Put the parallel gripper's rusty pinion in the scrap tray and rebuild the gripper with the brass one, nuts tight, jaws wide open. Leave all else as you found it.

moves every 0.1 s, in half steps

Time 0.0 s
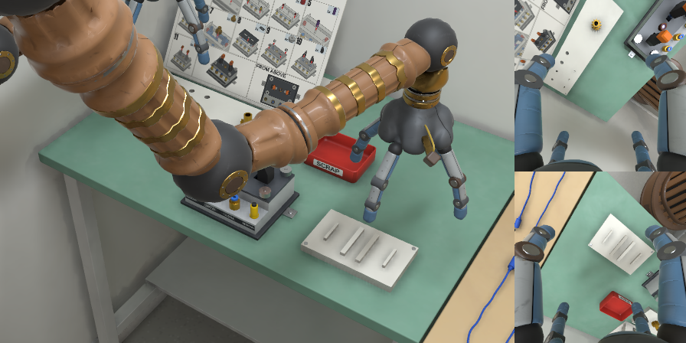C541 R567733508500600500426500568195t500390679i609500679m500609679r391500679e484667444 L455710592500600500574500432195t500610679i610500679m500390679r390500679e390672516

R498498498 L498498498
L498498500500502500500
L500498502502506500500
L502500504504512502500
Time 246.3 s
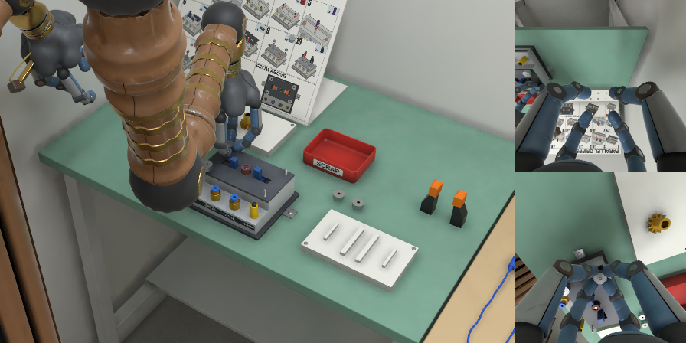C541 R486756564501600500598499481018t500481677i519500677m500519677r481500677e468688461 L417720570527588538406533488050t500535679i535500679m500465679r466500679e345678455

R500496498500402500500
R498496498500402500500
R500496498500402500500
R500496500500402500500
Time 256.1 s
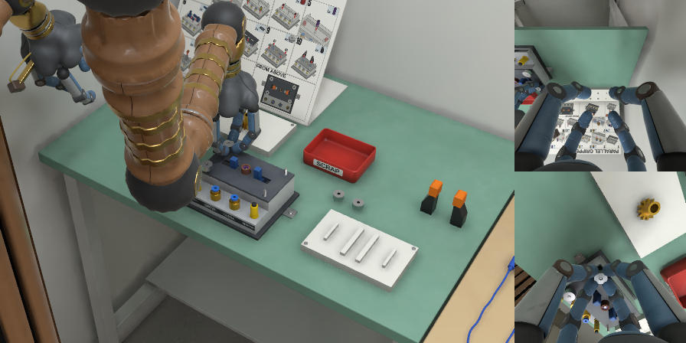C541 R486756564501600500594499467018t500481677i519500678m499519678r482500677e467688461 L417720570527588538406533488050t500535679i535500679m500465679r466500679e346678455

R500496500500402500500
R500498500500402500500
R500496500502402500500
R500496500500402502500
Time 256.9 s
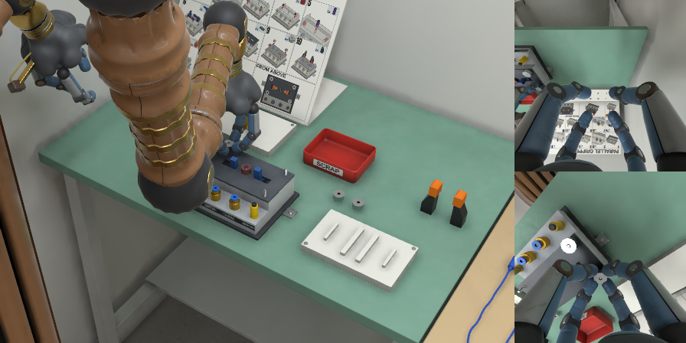C541 R486756564500600500540500592018t500481677i519500678m499519678r482499677e471688460 L417720570526588538406533488050t500535679i535500679m500465679r466500679e346678455

R498498500500402500500
R498498500500402500500i486500493r515500491
R498498498500402500500
R498498498500404500500e502498502
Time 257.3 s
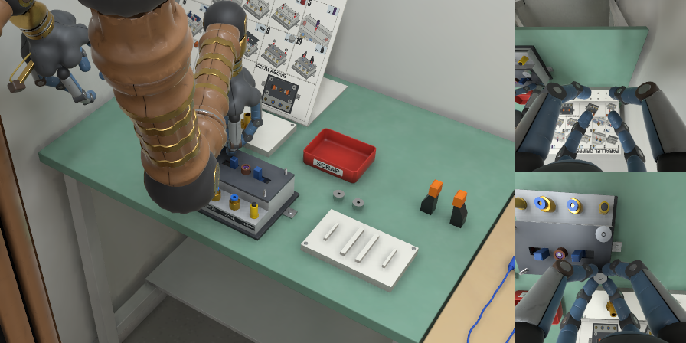C541 R487756564500600500476500597018t500481677i519499678m500519678r482499677e473688460 L417720570526588538406533488050t500535679i535500679m500465679r466500679e346678455

R498496498500404500500e502498502
R498496498500402500500e506500503
R498496498500402500500
R498496498500402500500
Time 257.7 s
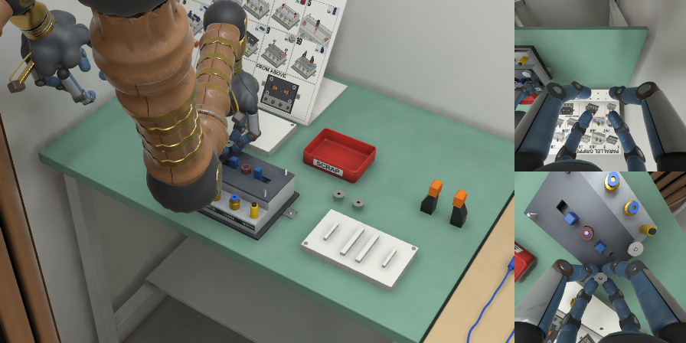C541 R486756564500600500411500547018t500481677i520499678m500519678r482500676e474688461 L417720570526588538406533488050t500535679i535500679m500465679r466500679e345678455

R498498498500402500500
R498496498500404500500
R498496498500404500500i485502492m502486493r514499492
R500496498500402500500
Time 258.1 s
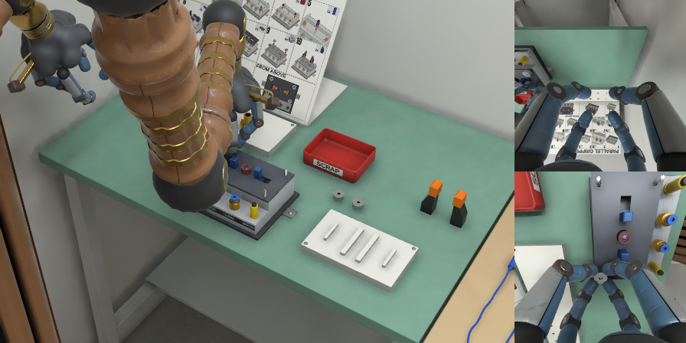C541 R486756564500600499403500474018t500481677i520499678m500519678r483499676e476688461 L417720570526588538406533488050t500535679i535500679m500465679r466500679e345678455

R500496498500402500500
R500496498502402500500
R500496498502408500500
R500496498500426500500
